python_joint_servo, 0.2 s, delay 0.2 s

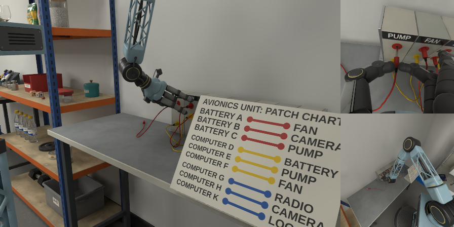R joints 49 65 25 120 10 -53 53, 690 -326 153, 67 -39 -64, -42 -90 11, 6, tips 0 -17 159, 30 104 173, 0 12 161, -30 94 177. Torso joints 792. Base. Camera -469 -713 412, 92 31 -24, 32 -95 -1
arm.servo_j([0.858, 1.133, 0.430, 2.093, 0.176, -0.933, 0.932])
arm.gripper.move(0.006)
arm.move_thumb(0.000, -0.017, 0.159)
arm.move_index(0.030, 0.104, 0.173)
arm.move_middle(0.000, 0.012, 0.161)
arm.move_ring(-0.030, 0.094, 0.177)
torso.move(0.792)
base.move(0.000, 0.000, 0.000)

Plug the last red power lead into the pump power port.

arm.servo_j([0.852, 1.134, 0.431, 2.074, 0.183, -0.916, 0.928])
arm.gripper.move(0.000)
arm.move_thumb(0.000, -0.006, 0.152)
arm.move_index(0.030, 0.098, 0.175)
arm.move_middle(0.000, -0.005, 0.150)
